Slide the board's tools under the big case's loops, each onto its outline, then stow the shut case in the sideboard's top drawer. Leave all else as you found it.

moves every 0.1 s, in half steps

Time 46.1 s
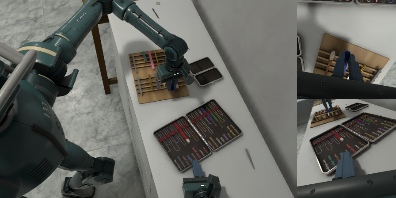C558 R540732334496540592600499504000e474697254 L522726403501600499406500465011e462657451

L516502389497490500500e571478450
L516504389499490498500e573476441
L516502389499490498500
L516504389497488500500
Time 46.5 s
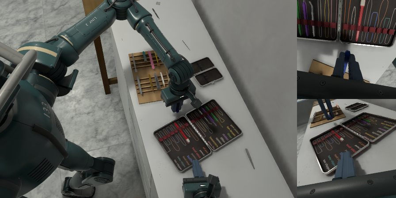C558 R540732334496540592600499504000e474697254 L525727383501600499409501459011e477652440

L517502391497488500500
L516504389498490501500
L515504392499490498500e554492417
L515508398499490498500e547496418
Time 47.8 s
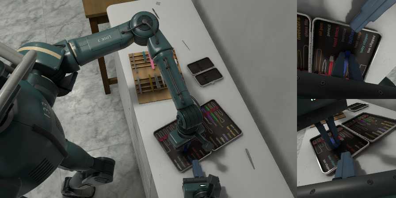C558 R540732334496540592600499504000e474697254 L530735348502600497414501449011e496654413

L493512513
L491504518
L491502520
L488502523501500502500
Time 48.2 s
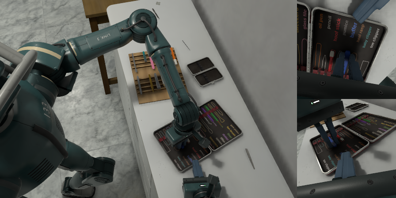C558 R540732334496540592600499504000e474697254 L528736351503600497415501448011e495655416

L486502527
L483502529503500503500
L485502525
L490502519
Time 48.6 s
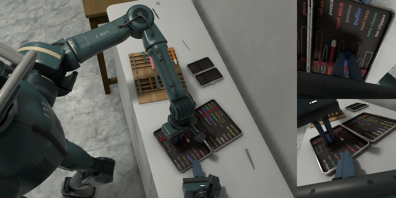C558 R540731334496540592600499504000e474697254 L525736357501600498415500448011e492655421

L495502509501500502500
L498502504501500502510
L500502500500500500506
hold
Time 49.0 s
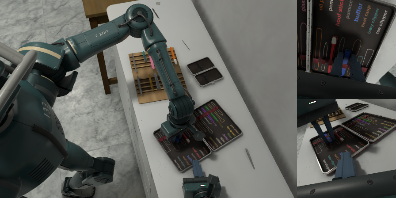C558 R540731334496540592600499504000e474697254 L524736358501600499415500448017e492655422

hold
L503500500
hold
hold
hold
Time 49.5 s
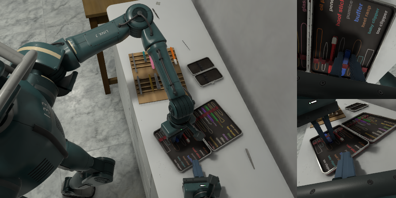C558 R540731334496540592600499504000e474697254 L524736358501600499415500448017e492655422

hold
L500480500
L498458504500502500500e490472510
L484450528500506500500
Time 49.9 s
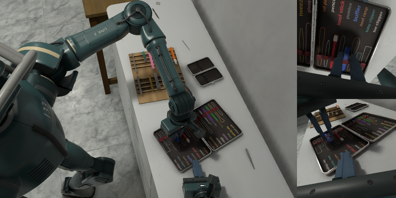C558 R540731334496540592600499504000e474697254 L524730358501600499414500449017e491652423

L467458558501510502500
L455476581501514502500
L449492590503516500500
L446500593503518500500
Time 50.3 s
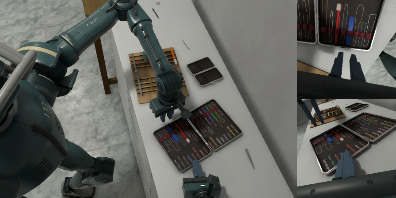C558 R540732334496540592600499504000e474697254 L514726375501600500409501458017e480651437

L445500594501518502500
L448500594501516502500
L448500594501516502500
L448500594503516503500
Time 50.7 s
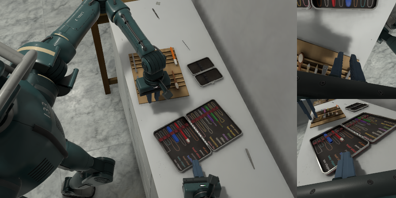C558 R540732334496540592600499504000e474697254 L504725392501600500405500468017e460657452

L446500593504516502500
L449502590503516500500
L456506579501514502500
L472518554501510502500
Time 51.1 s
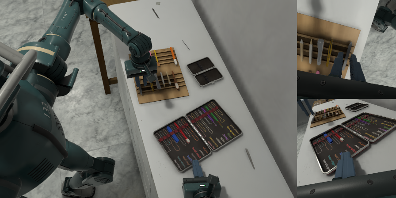C558 R540731334496540592600499504000e474697254 L492726412500600501402500479017e437666460

L484526528
L495520509
hold
hold
hold
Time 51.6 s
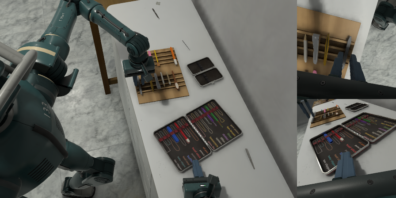C558 R540732334496540592600499504000e474697254 L491729414500600501402500481017e433667460

L503510495
L505518491500498500500
L506522492
L503518497
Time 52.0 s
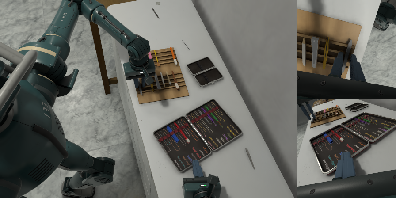C558 R540731334496540592600499504000e474697254 L492732413500600501402500480017e435666460

hold
L500504500
hold
L501500502500500500483
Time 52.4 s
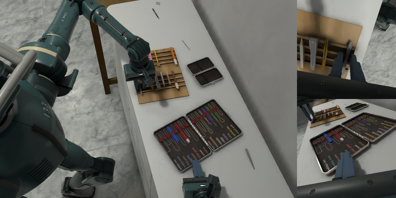C558 R540731334496540592600499504000e474697254 L492733413500600501402500480017e435666460

L501500502
hold
hold
hold
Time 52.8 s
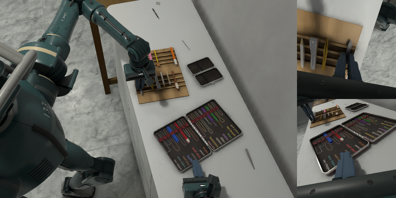C558 R540731334496540592600499504000e474697254 L492733413500600501402500480007e435666460

hold
L502490499
L502468499
L513458481497496500500
L532464451496492498500
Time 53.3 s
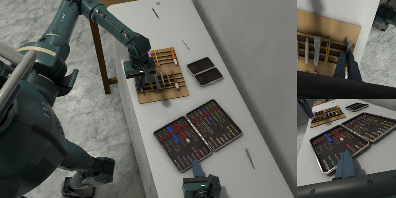C558 R540731334496540592600499504000e474697254 L492728411500600500402500479007e435666460

L549478424493488498500
L557490412493488498500
L561500410492486496500e602458458
L561502410492486496500
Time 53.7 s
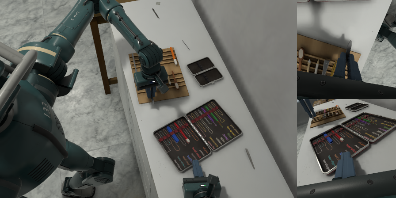C558 R540731334496540592600499504000e474697254 L504725394502600497405501470007e456658454

L561500410492486496500
L559502411490486498500
L561502410490486498500
L561502410492486496500
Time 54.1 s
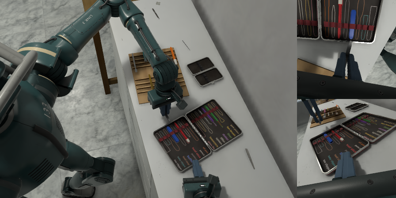C558 R540731334496540592600499504000e474697253 L516725376504600491408500460007e474653442

L561502410492486496500
L561502410492486496500e560490431
L557506415492488496500e553494431
L553512423492488496500
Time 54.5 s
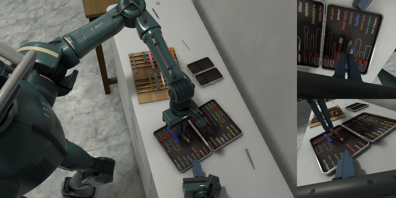C558 R540731334496540592600499504000e474697254 L529726357508599487413500452007e488651427

L538522446495492497500
L520534474
L506532495499498498500
L501518502
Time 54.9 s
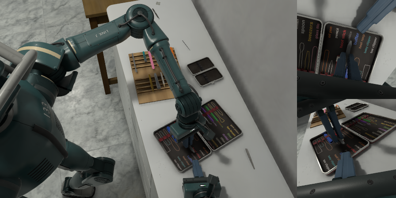C558 R540731334496540592600499504000e474697254 L534731349510598485415500448007e493654420

hold
hold
L498508504500502500500
L497512505500504500500
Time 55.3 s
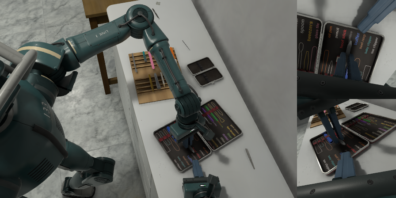C558 R540731334496540592600499504000e474697254 L534732350510598484414501448007e492655421

L495512509500504500500
L494508512
L494504512
L493504513
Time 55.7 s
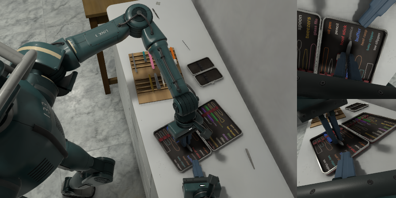C558 R540731334496540592600499504000e474697254 L532734352510598484414501450007e491656423

L493502511
L495502509
L498502507
L500502503500500500510
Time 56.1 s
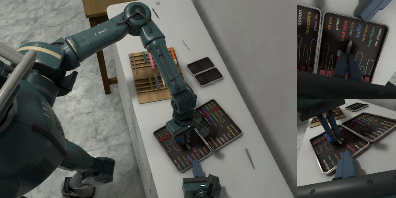C558 R540731334496540592600499504000e474697254 L531734354510598484414501450007e490656425

L500502500500502500506
hold
L502500499500500500500
hold
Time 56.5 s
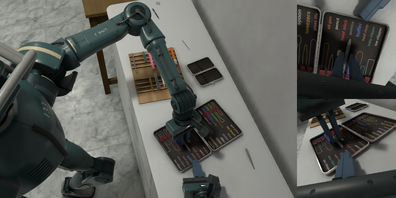C558 R540731334496540592600499504000e474697254 L531734354510598484413501450013e490656425

hold
L501498502
L503496497500500500487
L510496481
L521500462500498500500e521496462
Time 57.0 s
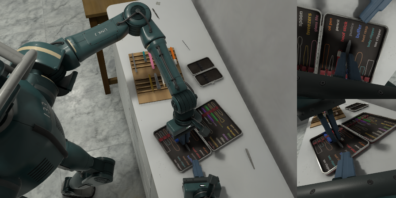C558 R540731334496540592600499504000e474697254 L532733352510598484413501450001e491655423

L529502453501496502500e525496451
L529502453e524498450
L522502464500498500500
L515504477
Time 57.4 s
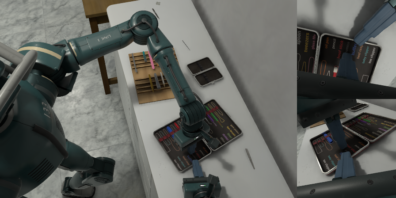C558 R540731334496540592600499504000e474697254 L537733343510598485414501448000e496655414

L508510488
L505516496
L500514503
L498506507
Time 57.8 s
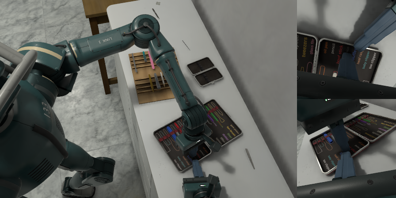C558 R540732334496540592600499504000e474697254 L538736342510598485415501448000e497657412

L493502513
L489500522
L487500526
L486502524
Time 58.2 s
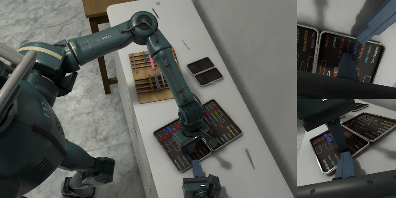C558 R540731334496540592600499504000e474697254 L536736346510598485415501448000e495656416

L488502520
L493502513
hold
hold
